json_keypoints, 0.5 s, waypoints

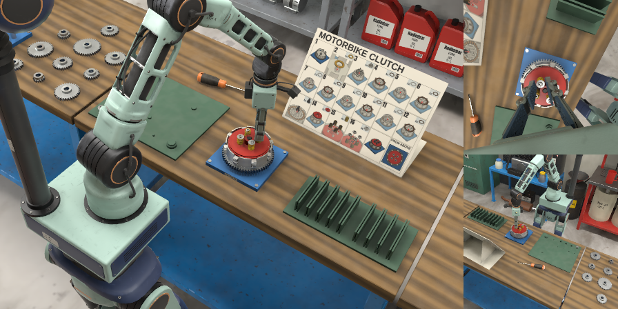R 487 -121 1000, 0 0 -100, -85 -53 0, 24. Base. Camera -550 -662 2113, 59 36 -72, 56 -83 5
{"arm": {"points": [487.2, -120.6, 1120.2, 506.1, -109.1, 1000.2, 468.3, -132.5, 1000.3]}, "base": [0.0, 0.0, 0.000]}

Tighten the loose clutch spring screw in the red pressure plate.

{"arm": {"points": [487.2, -121.1, 1120.0, 485.0, -99.1, 1000.0, 489.6, -143.4, 1000.1]}}
